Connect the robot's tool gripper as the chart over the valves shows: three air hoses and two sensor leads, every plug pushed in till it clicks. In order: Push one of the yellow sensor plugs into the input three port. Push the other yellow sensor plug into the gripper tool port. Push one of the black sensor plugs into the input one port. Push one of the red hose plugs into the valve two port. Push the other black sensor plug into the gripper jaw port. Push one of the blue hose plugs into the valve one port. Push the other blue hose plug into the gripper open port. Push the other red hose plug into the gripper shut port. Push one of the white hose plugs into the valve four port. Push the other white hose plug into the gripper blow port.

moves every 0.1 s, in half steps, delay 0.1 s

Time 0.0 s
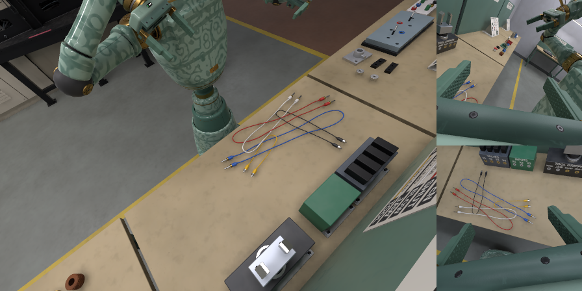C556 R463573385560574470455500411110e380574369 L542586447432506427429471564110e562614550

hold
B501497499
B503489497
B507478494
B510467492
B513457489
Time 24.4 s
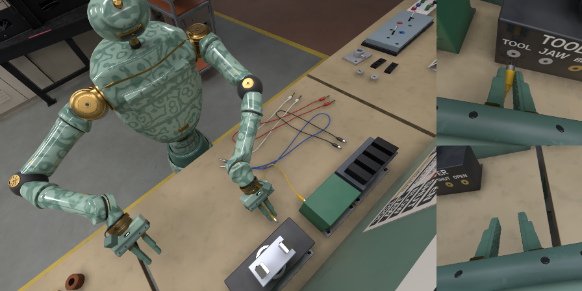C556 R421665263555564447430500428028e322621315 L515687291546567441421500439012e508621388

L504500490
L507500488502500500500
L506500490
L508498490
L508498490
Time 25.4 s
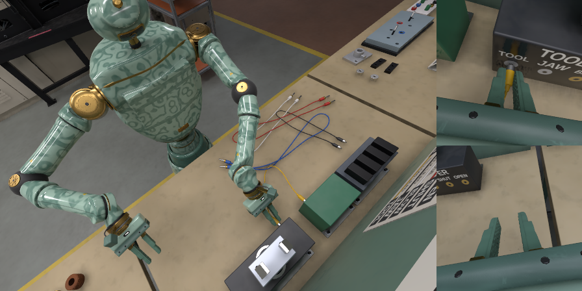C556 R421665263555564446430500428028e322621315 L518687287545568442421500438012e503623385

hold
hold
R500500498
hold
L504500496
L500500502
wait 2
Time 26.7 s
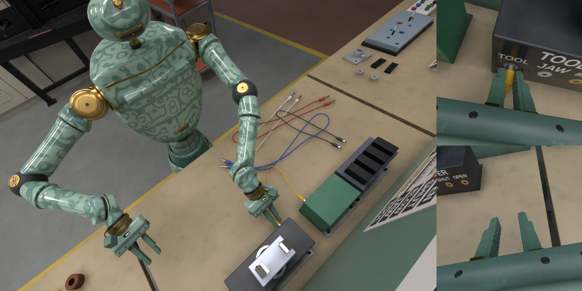C556 R421665263555564447430500428028e322621315 L518687286546567442421500438021e503623385

L498498500
L498496502
L489482514
L483466529502498500500
L490454552502498502500e557454531
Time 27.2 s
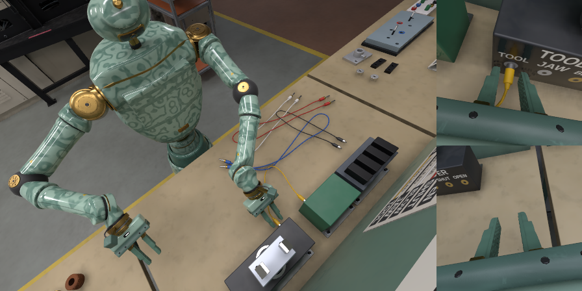C556 R421665263555564447430500428028e322621315 L517686287546567442421500438028e505622386

L501452570502498502500
L528466581
L554484585502498502500
L570494585
L574496586502498502500
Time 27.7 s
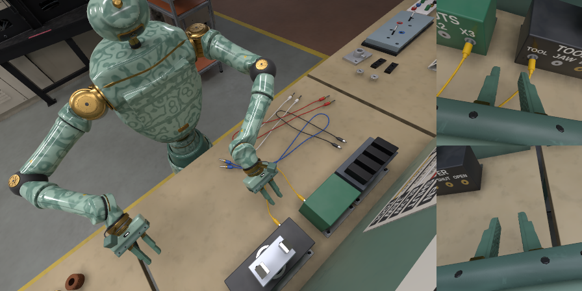C556 R421665263555564447430500428028e322621315 L522677306546568443422500437028e522612399

L576498586
L576498584502498502500
L576498584e538482582
L574500584502498500500
L572500581502496500500
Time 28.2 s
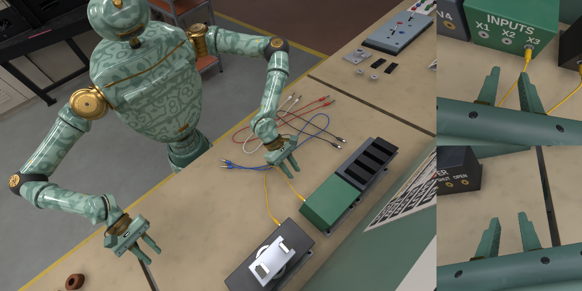C556 R421665263555564447430500428028e322621315 L542676328546570445423500436028e537608422

L574498584
L574498584502498502500
L572500583
L572498581502498502500
L574498582
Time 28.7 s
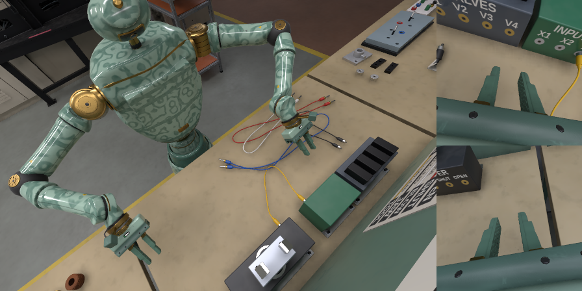C556 R421665263555564447430500428028e322621315 L560676348546571446424500435028e542606445

L574500582502498500500
L572504577502498500500
L565514563502498502500e497496532
L558526547502498502500e497496514
L543532524502498500500
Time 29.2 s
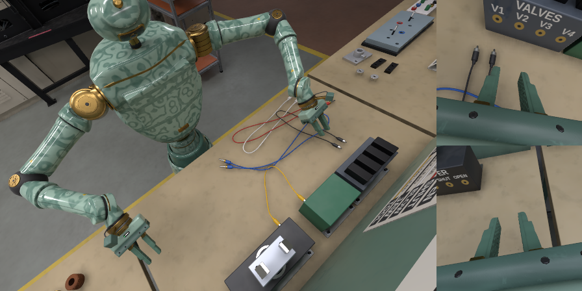C556 R421665263555564447430500428028e322621315 L580677369546572448425500433028e541604461

L526534507502498500500
L510520498
hold
hold
hold
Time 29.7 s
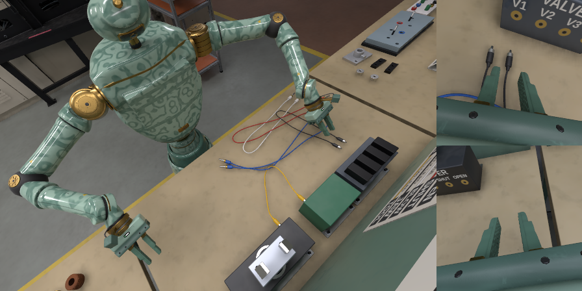C556 R421665263555564447430500428028e322621315 L589684373546573450426500433028e541606459

hold
hold
hold
L498498500
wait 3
L508510490500498500500
